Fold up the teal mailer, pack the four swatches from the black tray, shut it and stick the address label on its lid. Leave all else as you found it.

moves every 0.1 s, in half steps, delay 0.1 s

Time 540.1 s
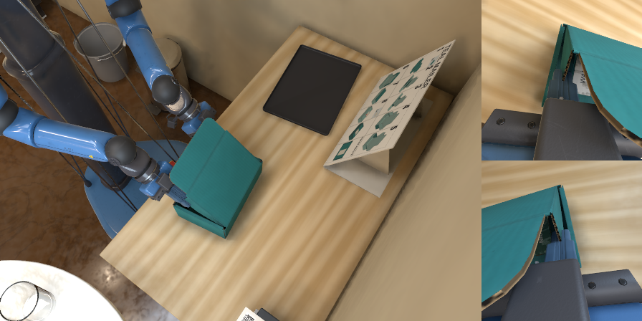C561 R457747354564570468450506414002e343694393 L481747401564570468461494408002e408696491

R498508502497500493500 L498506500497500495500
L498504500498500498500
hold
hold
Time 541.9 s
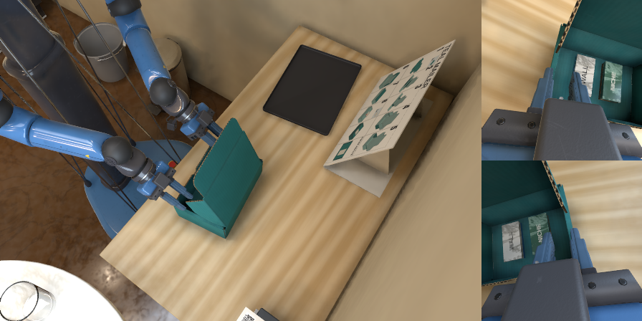C561 R454745355566567466450506414026e337692395 L480748401566567467460494408026e408696493

R451482482 L489486506
R449490459 L490488508
R456496446 L492490511
R468500445500498502500 L491492513
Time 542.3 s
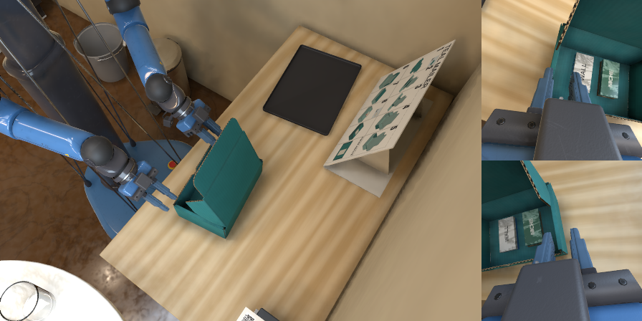C561 R442742348566567467450507414026e333689404 L477745403566567466460494408026e407695496

R481498455497492505500 L492492517
R491498472494484511500 L492492521
R495496485493476515500 L493494523
R496494491492474517500 L494492521
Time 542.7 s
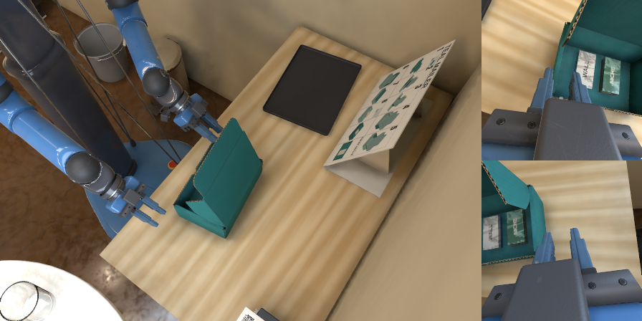C561 R439742341565570471458501409026e340691408 L476743407566567466460493408026e405695500

R497494493492474519500 L496494522
R497496493492472519500 L502496523
R499494494492472519500 L505500526
R499494496492472519500 L509500526
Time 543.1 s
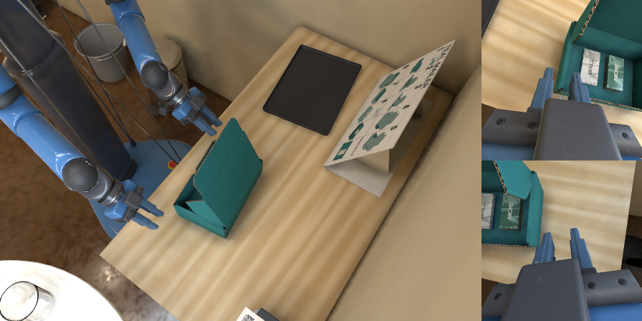C561 R438741339561577480479491403026e345692406 L475742412566567467460494408026e402694504

R498494498492472519500 L511500527
R498496498492470521500 L512500529
R498496498490470518500 L513498527
R498498500492470517500 L513500525
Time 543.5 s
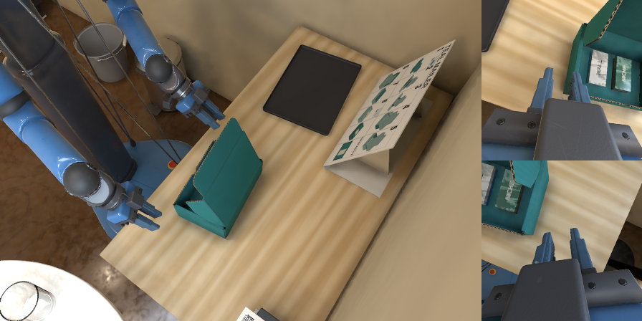C561 R438740339552584487503483401026e350694401 L478742418566567466460493408026e398693507

R500500502495468515500 L514500523
R502500502496466511500 L512498521498500498500
R502500502498466508500 L511494518497500495500
R502500502499466506500 L509492516497500493500
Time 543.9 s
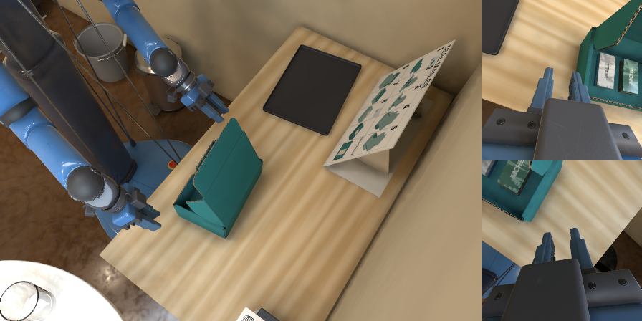C561 R438739339546589497532481407026e355695397 L481742423567565466460493409026e395692508

R501500504499466506500 L507490514498500491500
R503500505499466506500 L509488514496500491500
R505500505499468506500 L509488514495498493500
R505500505499470506500 L507488514495498493500
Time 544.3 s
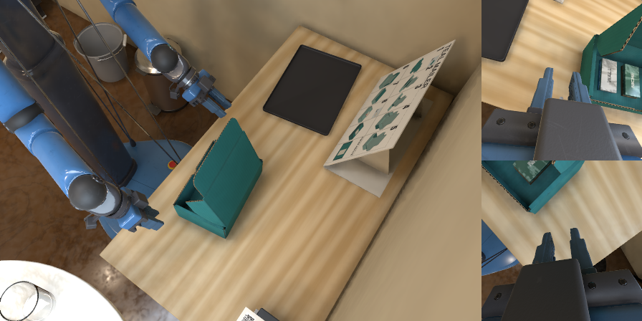C561 R439740340542591506553481417026e360696393 L482740426571561464460493409026e392691509

R505500505499470506500 L506486511498500491500
R503502505499472506500 L506484509497500493500
R503500505499474506500 L506484509497500493500
R505500505499476506500 L504484509497500493500
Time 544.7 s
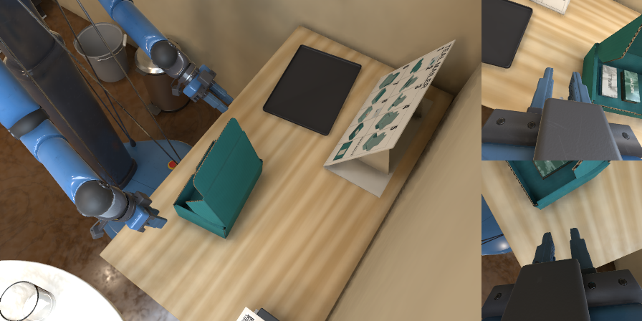C561 R440740341534593515573484433026e364696388 L484736429574556463460493409026e389690511

R505500505499478504500 L504486509497500495500
R505500507499478504500 L505488507497500495500
R505500505499480504500 L505488505497500495500
R504500503499482504500 L503488505497500495500
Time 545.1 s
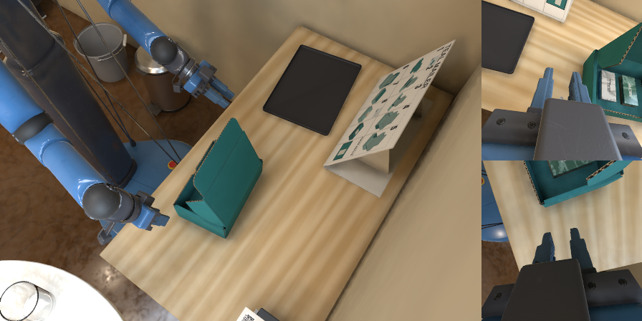C561 R441740342529594519582486445026e367696385 L485734430576552462459492409026e387689511

R502500502500486502500 L504490503499500496500
hold
L500498500
hold
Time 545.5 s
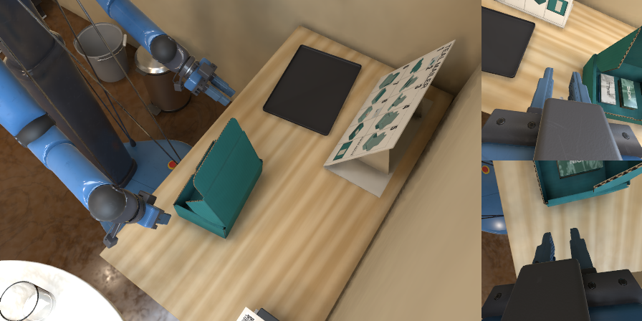C561 R441740343526594521587486452026e368696384 L485732431577550461459493409026e387689512

hold
hold
L502498498498500498500
L507496493497502495500
L515492487497504493500
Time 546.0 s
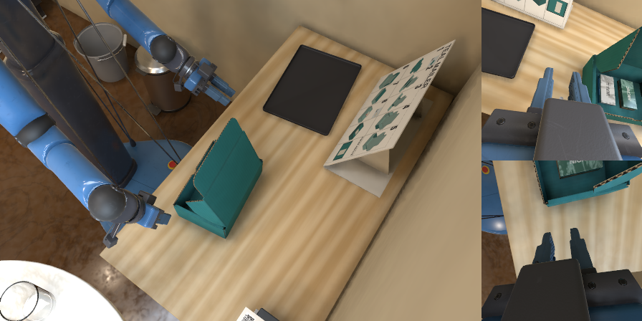C561 R441740343526594521586486452026e368696384 L486732430578548460458492409026e387689511

L522490480496504491500
L526486475495506487500
L531482469493508482500
L533480466492510480500
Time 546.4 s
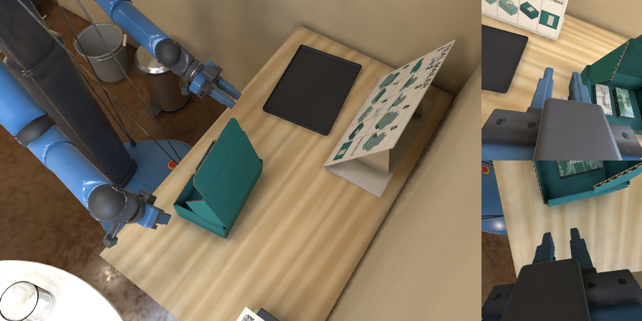C561 R441740343526594521586486452026e368696384 L492729425580539455454493412026e389691507

L537476460490512480500
L539474457490514478500
L538470455491518474500
L536468452491520474500
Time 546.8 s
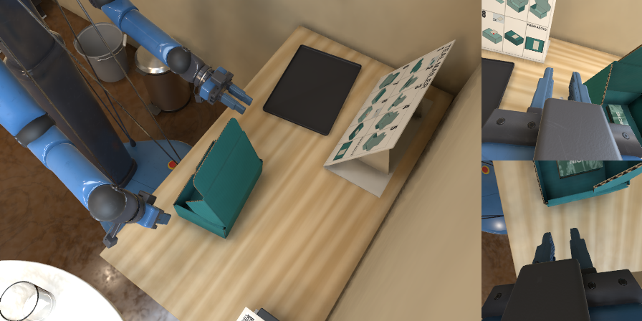C561 R441740343526594521586486452026e368696384 L500723415580521444443496418026e394693499

L535468450491522474500
L531468447491524472500
L527470448493528472500
L520472451493530472500
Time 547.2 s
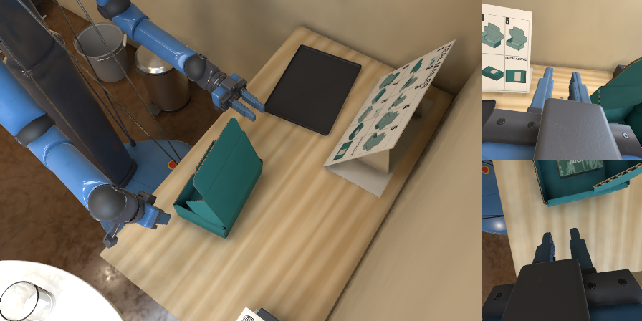C561 R441740343526594521586486452026e368696384 L507716404570501429429505430026e403696491

L515476454495532474500
L511478457495534474500
L506482462497536477500
L500486471498538477500
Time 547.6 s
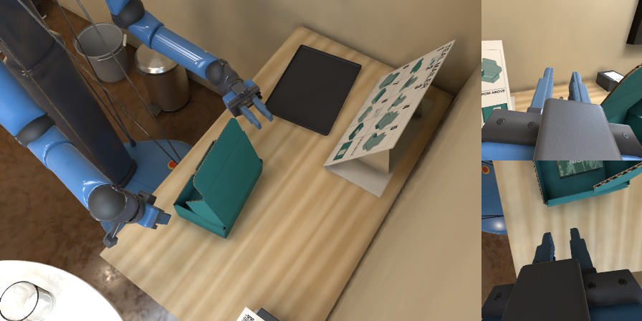C561 R441740343526594521586486452026e368696384 L510712394549486414416518449026e415696483

L496490479500540480500
L493494486501540484500
L489496496501540486500
L487498503502540488500
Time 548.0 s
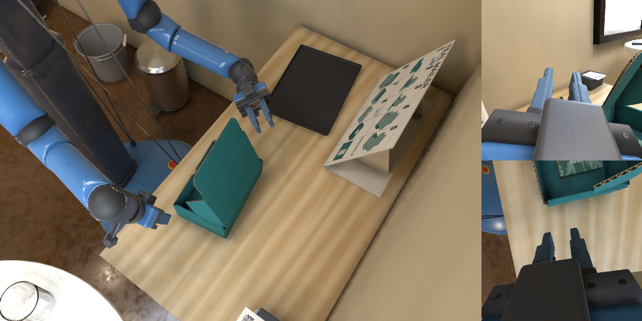C561 R441740343526594521586486452026e368696384 L508710391519481404408530476026e428694478

L485500511504540491500
L483502521504538491500
L484500529504536493500
L485500534503536496500
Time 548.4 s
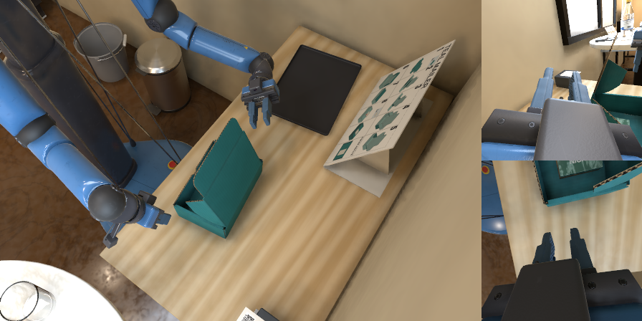C561 R441740343526594521586486452026e368696384 L505711396489484402407537504026e441691476

L486498538502534498500
L486496540502532498500
L488496540504528501500
L488494538504524501500
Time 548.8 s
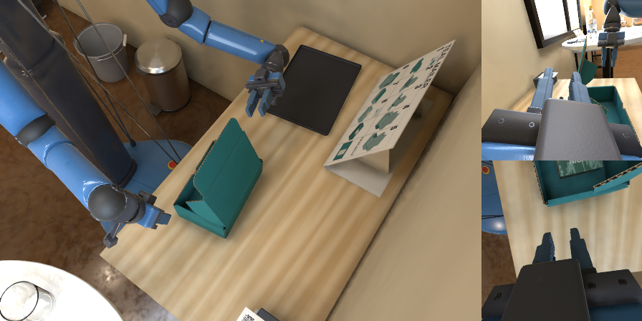C561 R441740343526594521586486452026e368696384 L502710405466486407411537527026e451687476

L489494536502522500500
L491494533502520500500
L494494527502516500500
L496496520502510502500
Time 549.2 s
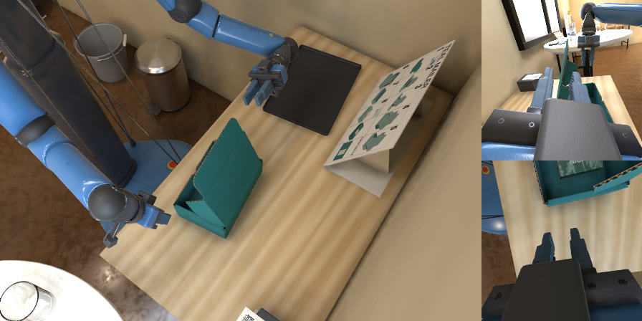C561 R441740343526594521586486452026e368696384 L500709412453487413416536540026e456684476

L497496514500506502500
L498498508500504500500
hold
hold
